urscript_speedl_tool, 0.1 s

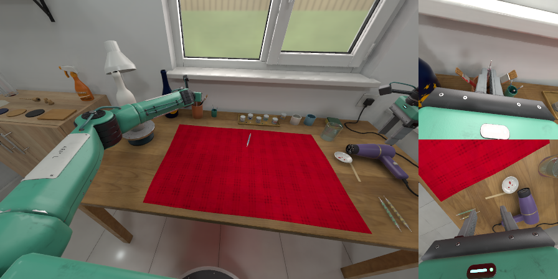R 611 329 391, 0 100 0, 40 0 92, 50. L -82 390 848, 17 35 92, 98 0 -18, 7. Camera 1306, 0 66 75, 100 0 0

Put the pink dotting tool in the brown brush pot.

speedl(in_tool([0.000, 0.000, 0.000, 0.00, 0.00, 0.00]), a=5) # right
rq_move(138) # right
speedl(in_tool([-0.150, 0.002, 0.049, 0.00, 0.00, 0.00]), a=5) # left
rq_move(255) # left
